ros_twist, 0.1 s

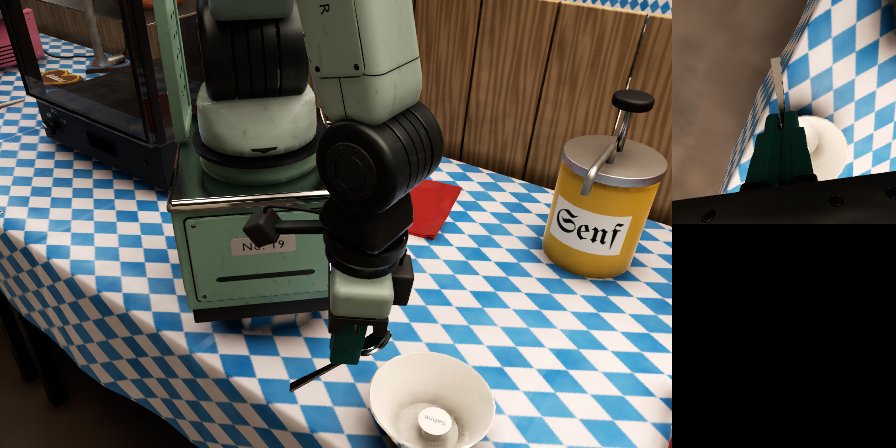R 67 -295 161, -9 10 -99, 13 99 9, 4. Camera -2 -694 573, 12 82 -55, 99 -14 0

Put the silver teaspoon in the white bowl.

twist: {linear: {x: 0.168, y: 0.053, z: 0.003}, angular: {x: -0.10, y: 0.14, z: 0.69}}
gripper: {position: 0.004}
